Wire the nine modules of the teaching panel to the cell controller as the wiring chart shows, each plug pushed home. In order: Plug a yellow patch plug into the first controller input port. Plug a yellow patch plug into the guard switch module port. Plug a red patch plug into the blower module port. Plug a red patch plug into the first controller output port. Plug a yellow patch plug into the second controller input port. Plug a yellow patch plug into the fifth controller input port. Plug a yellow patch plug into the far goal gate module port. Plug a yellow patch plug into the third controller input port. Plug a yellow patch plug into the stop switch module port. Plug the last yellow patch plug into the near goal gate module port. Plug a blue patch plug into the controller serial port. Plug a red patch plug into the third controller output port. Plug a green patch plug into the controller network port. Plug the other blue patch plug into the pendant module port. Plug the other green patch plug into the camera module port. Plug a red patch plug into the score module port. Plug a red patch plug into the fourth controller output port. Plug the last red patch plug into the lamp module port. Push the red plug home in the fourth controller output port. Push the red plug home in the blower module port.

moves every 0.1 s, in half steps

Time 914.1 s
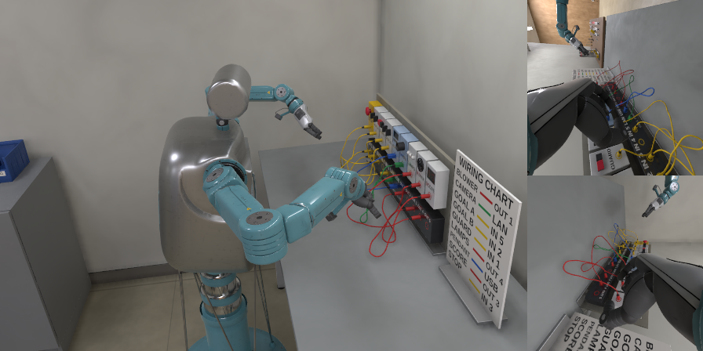C526 R563672538567574507491500600030t516516607i516579608m507543574e486636459 L540672684567574506491500600011t517472607i517434608m506457575e441636726

R472500402
R474500406
R475500419e435538493
R481500435e453534497
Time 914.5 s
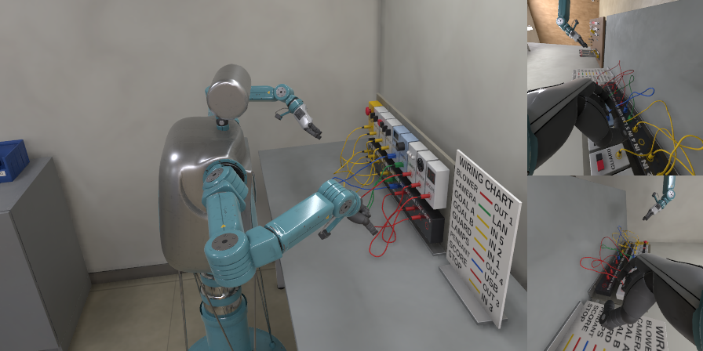C526 R557672519567574507491500600030t516516607i516579608m507543574e470645456 L540672684567574506491500600011t517472607i517434608m506457575e441637726

R489500459
hold
R501500496
hold
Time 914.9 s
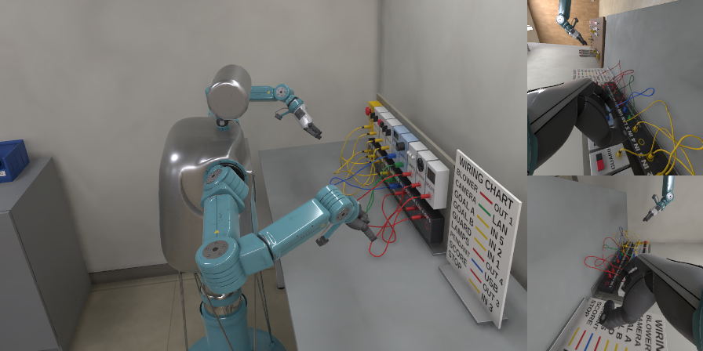C526 R555672514567574506491500600030t516516607i516579608m507543574e466648456 L540672684566574506491500600011t517472607i517434608m506457575e441637725

hold
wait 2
R501500499500502500500
hold
hold
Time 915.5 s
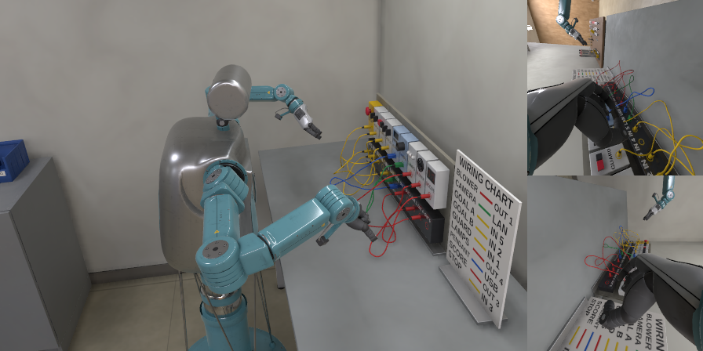C526 R556672513567574506491500600030t516516607i516579608m507543574e466648456 L540672684566574506491500600011t517472607i517434608m506457575e441637725

R506506517t500501500i499499500
R514514535t501507500i500493500
R521522556t502512500i501488500
R529528571t502511500i502488500
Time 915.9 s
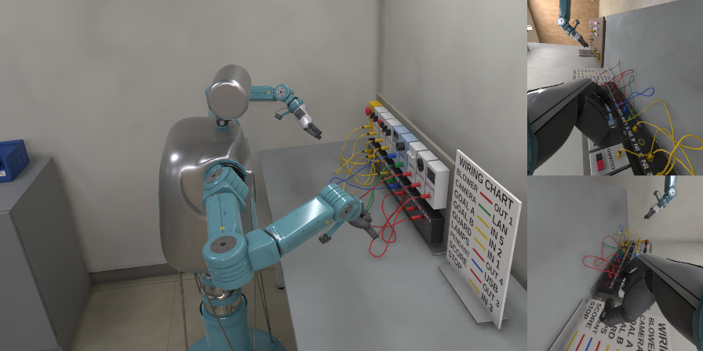C526 R558675520567574506492500600022t516521607i516573608m507543574e471645456 L540672684566574506491500600011t517472607i517434608m506457575e441637725

R532530583t501508500i501495500
R533532587t500503500i500498500
R533534590t499496498i500496498m500500499e591462529
R535534588t499495499i500497500m499500500e594460540
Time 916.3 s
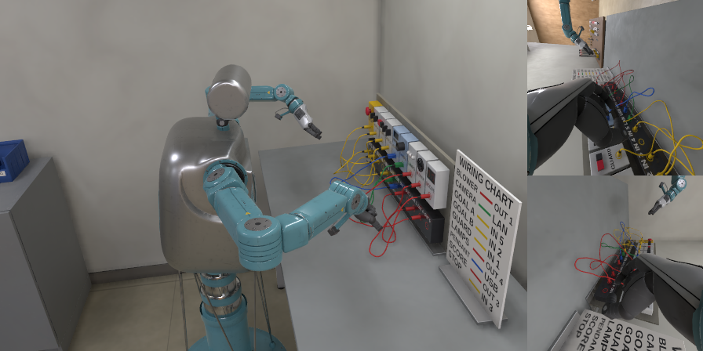C526 R566682538566575506492500600012t517528607i517566608m507543574e489637460 L540672684566574506491500600011t517472607i517434608m506457575e441637725

R535532588t500501500
R536532590t501503501
R535532591t501504500
R535534591t501502499i501496499
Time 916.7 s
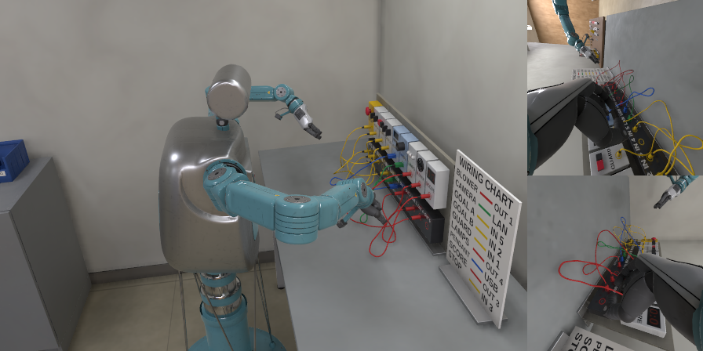C526 R573689557566575506491500600010t517528607i518564608m506543574e509632472 L540672684566575506491500600011t517472607i517434608m506457575e441637725

R535534588t501507497i502492496m501500497
R537532588t500501499i500499499m501500500
R542534584t500500501i499503501m500500501
R547538578
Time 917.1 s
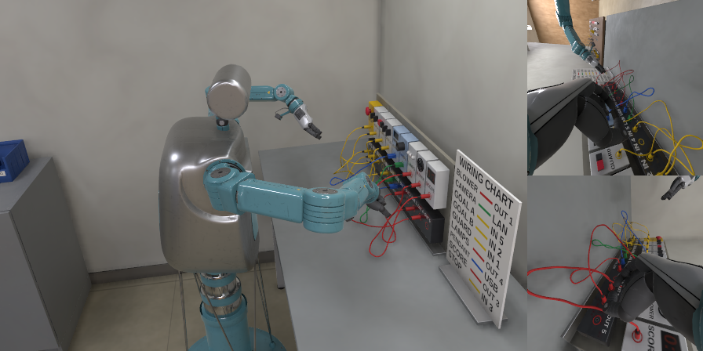C526 R581696576566575506491500600006t518531605i518561607m507543574e525638487 L540672684566575506491500600011t517472607i517434608m506457575e441637725

R561546561
R572550541
R571550521500498500500
R565544510e526484566
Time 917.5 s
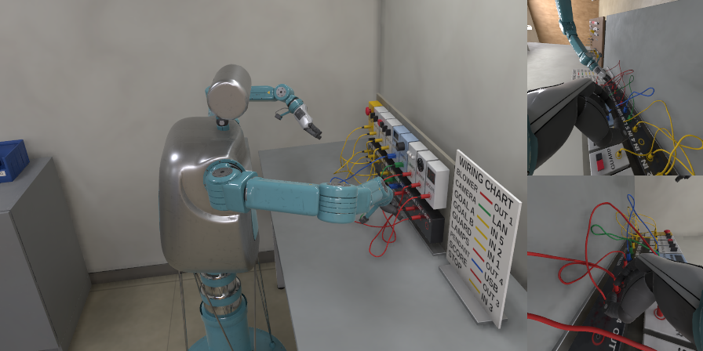C526 R594707586566575506490500600008t518530607i518564608m506543574e533641503 L540672684566575506491500600011t517472607i517434608m506457575e441637726

R552530503e518484553
R535516501500502497500e511492535
R518508498e505500515
R510502498e502506504
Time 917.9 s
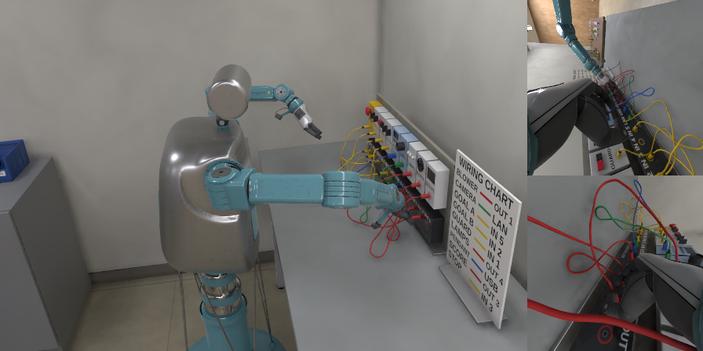C526 R602711587567574506491500600008t518530607i518564608m506543574e536639511 L540672684566574506491500600011t517472607i517434608m506457575e441637725

Re500510497
hold
hold
hold
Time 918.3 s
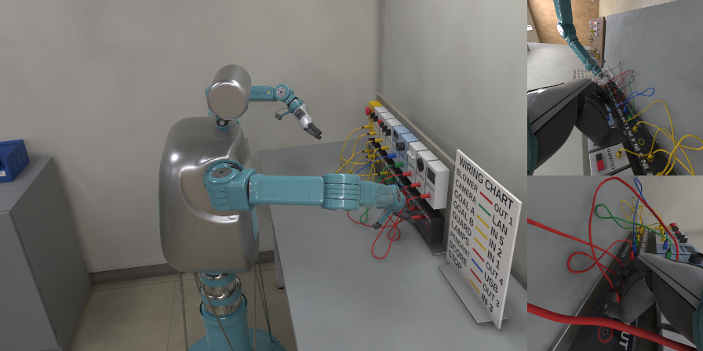C526 R603711587567574506491500600008t518530607i518564608m506543574e536640510 L540672684566574506491500600011t517472607i517434608m506457575e441637725

Re498516493
R499502501e494540480
Re491552478
Re490556479
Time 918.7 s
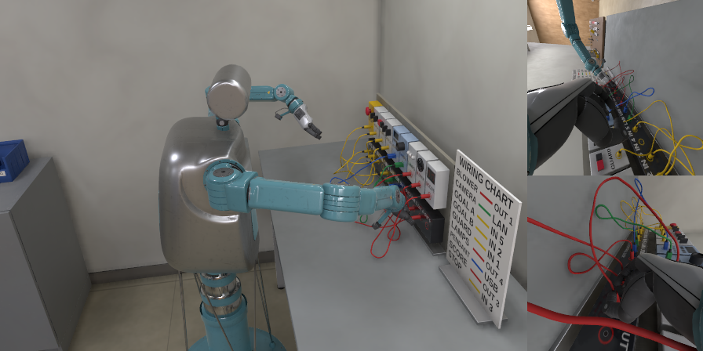C526 R602712587567574506491500600008t518530607i518564608m506543574e535647507 L540672684566574506491500600011t517472607i517434608m506457575e441637725

Re488556483
Re487556488
Re487556493
Re486556498
